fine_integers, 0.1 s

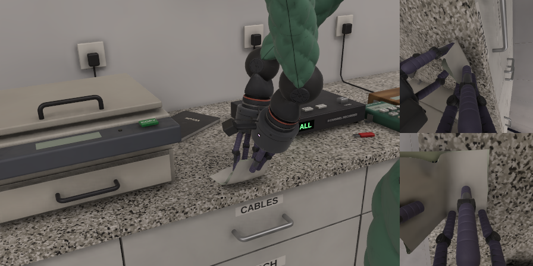R 521 162 17, -3 19 -98, 79 61 9, 47. L 454 178 52, 49 8 -87, -86 -15 -50, 5. Camera -223 590 454, 85 -36 -38, -40 -91 -4
52149,16174,1659,-13275,-27188,-2386,4667,45388,17751,5202,-20721,17439,-4661,503

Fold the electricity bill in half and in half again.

52050,15923,1596,-12740,-26250,-4073,4672,46225,18007,5492,-21586,18162,-3633,696
